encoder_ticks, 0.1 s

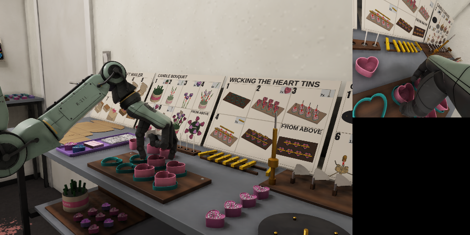R joints -2 3 120 -29 -97 42, 538 -73 55, 0 0 -100, 63 -78 0, 42, tips 19 14 149, 19 98 150, 8 53 89, -13 48 80. Torso joints 670. Base. Camera -26 -736 329, 68 71 -19, 72 -70 0
2029,2081,3415,1719,940,2529,42,19,14,149,19,98,150,8,53,89,-13,48,80,670,0,0,2048

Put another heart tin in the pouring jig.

2020,2108,3426,1712,903,2517,42,19,14,149,19,98,150,8,53,89,-13,48,80,670,0,0,2048
